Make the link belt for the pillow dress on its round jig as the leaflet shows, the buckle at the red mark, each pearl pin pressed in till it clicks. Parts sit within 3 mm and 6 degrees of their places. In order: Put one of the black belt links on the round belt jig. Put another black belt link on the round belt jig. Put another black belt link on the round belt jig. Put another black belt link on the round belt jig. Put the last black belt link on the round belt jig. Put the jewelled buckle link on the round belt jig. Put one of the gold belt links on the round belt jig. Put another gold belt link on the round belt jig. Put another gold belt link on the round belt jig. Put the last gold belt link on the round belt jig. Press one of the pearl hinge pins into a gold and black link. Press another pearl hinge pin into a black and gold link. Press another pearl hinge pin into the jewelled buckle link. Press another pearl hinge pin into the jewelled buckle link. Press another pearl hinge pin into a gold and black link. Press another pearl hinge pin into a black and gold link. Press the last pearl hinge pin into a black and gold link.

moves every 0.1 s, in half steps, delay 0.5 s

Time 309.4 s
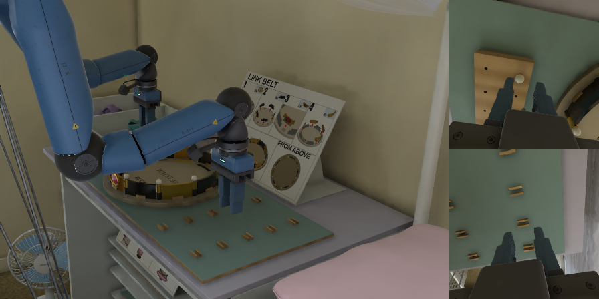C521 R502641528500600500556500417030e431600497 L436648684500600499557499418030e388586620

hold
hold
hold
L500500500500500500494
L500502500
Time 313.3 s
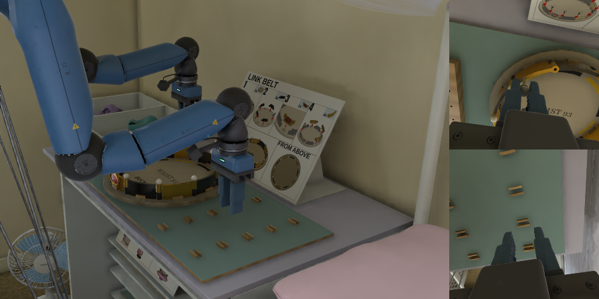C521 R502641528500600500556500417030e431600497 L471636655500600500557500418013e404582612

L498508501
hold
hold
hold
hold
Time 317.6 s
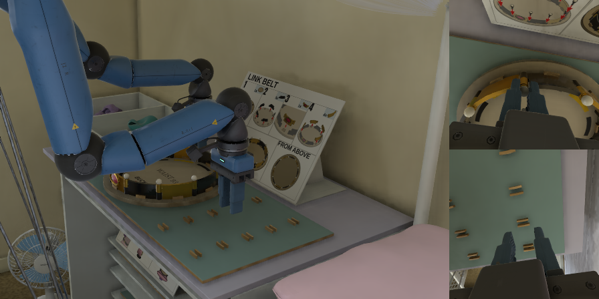C521 R502641528500600500556501417030e431600497 L481650647500600500557500418013e412577610

hold
hold
hold
hold
hold
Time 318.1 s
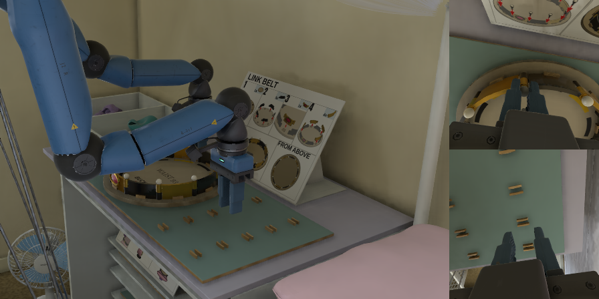C521 R502641527500600501556501417030e431599497 L481650647501600500557500418013e412577610

hold
hold
hold
L503502503500500500500
hold
hold
hold
L500500500500500500500
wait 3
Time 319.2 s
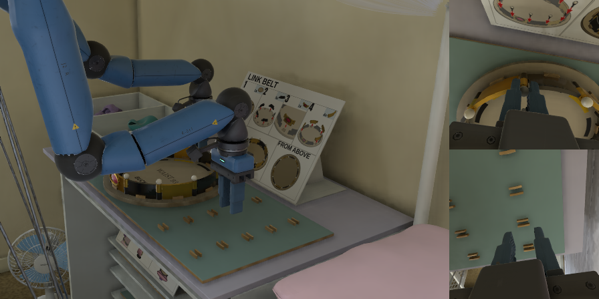C521 R502641528500600500556500417030e431600497 L481650647500600500557499418013e412577610

hold
hold
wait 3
L500500500500500500517
hold
hold
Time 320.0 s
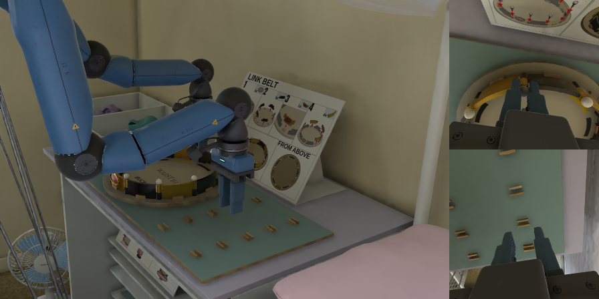C521 R502641528500600500556500417030e431600497 L481650647500600499557499418013e412577610

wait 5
L499496498
L496492498
L496480498
L497466500
L494462502
L485464504500500500513
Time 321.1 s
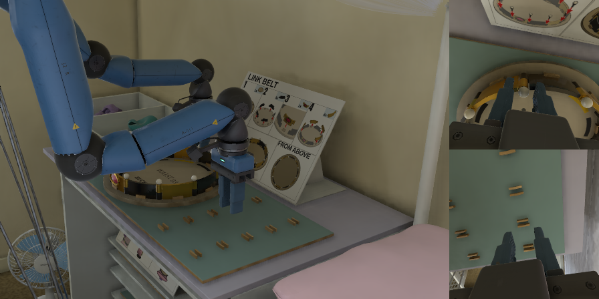C521 R502641528500600500556500417030e431600497 L481650647500600499557499418030e412577610

L472468511
L456474516500500500525
L442484521
L428496527500500500529
L415500533
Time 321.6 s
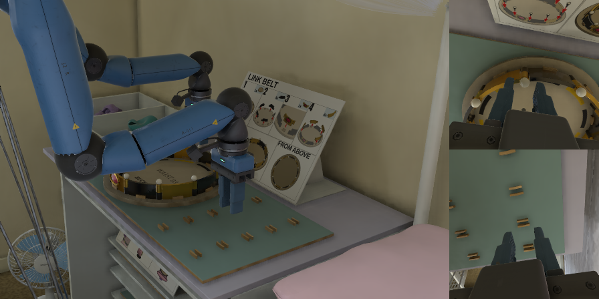C521 R502641528500600500556501417030e431600497 L480644647500600500557499418030e410579609

L406500535500500503513
L402500536
L400500540500500500513
L400502540
L400502537
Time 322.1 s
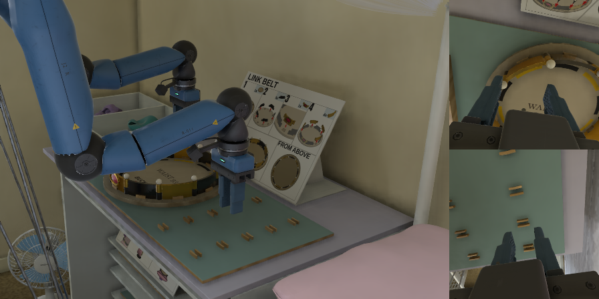C521 R502641528500600500556501417030e431600497 L467638652501600500557499418068e400585608

L403500538
L406498538
L403500538
L400500537
L402498539
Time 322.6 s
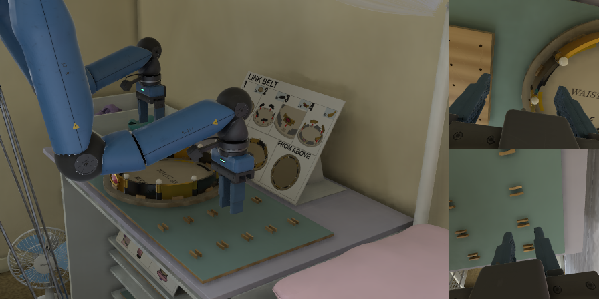C521 R502641528500600500556501417030e431600497 L440638663501600500557499418094e384593607

L400498537
L400500537
L405500536
L414500534
L422500529
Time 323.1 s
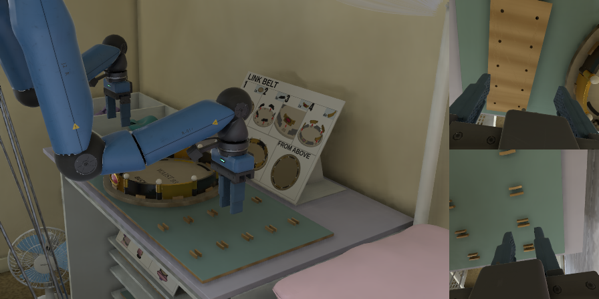C521 R502641528500600500556501417030e431600497 L413638673501600499557499418094e373596606

L437500525
L452500520
L468500512
L481500506
hold
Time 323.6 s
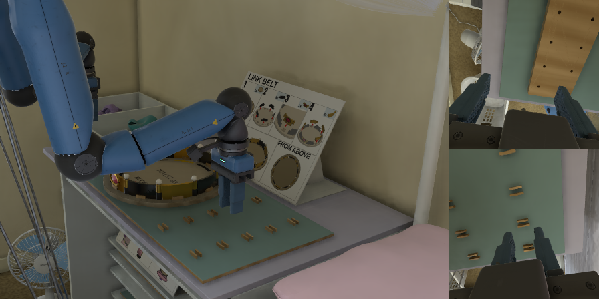C521 R502641528500600500556501417030e431600497 L387638683501600499557499418094e366596608

L498498501
hold
hold
L500500500
hold
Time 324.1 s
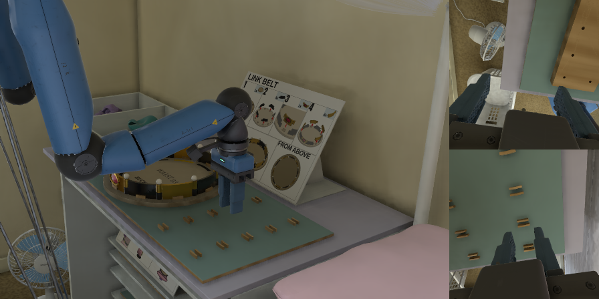C521 R502641528500600500556500417030e431600497 L375638688501600499557499418094e363595610

hold
hold
hold
hold
hold
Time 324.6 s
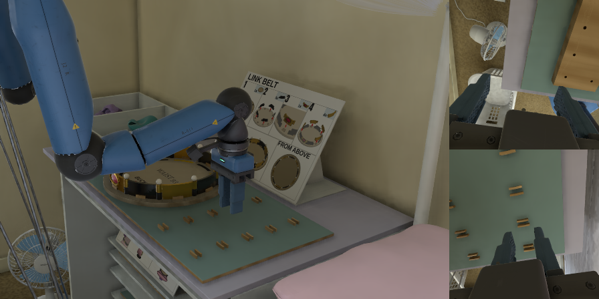C521 R502641528500600500556500417030e431600497 L374638688501600500557499418094e363595611

hold
hold
hold
hold
hold
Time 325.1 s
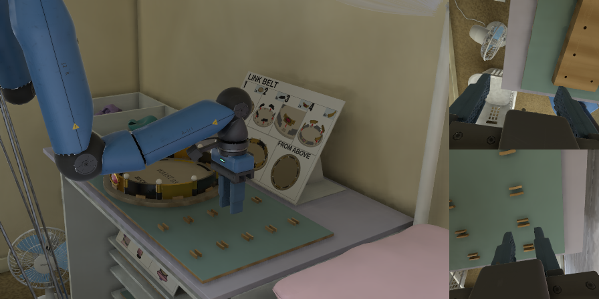C521 R502641528500600500556500417030e431600497 L374638688501600500557499418094e363595611

done
